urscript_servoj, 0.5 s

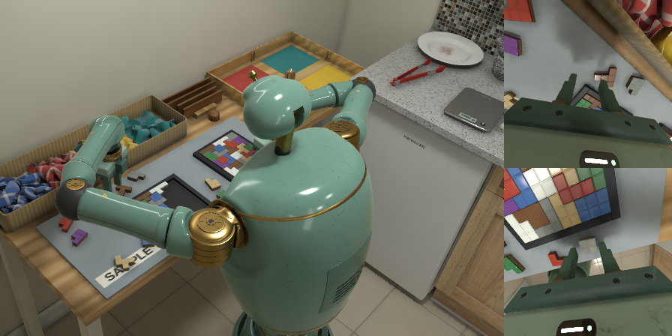R joints 89 72 -87 141 -133 105 41, 350 -271 47, -1 0 -100, -9 -100 0, 40. L joints 105 32 -97 88 124 -102 111, 568 167 71, -1 1 -100, 40 -92 -1, 42. Torso joints 225. Base. Camera -439 812 1215, 46 -59 -67, -73 -67 9
servoj([1.5613, 1.2604, -1.5121, 2.4663, -2.3250, 1.8406, 0.7133]) # right
rq_move(163) # right
servoj([1.8334, 0.5646, -1.6885, 1.5278, 2.1615, -1.7875, 1.9304]) # left
rq_move(158) # left
set_torso([0.225])
set_base([0.000, 0.000, 0.0000])

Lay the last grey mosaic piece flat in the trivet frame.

servoj([1.5619, 1.2620, -1.5109, 2.4681, -2.3230, 1.8407, 0.7131]) # right
servoj([1.8008, 0.2543, -1.6775, 1.2111, 2.1575, -1.7709, 1.9258]) # left
set_base([0.000, 0.000, -0.0003])
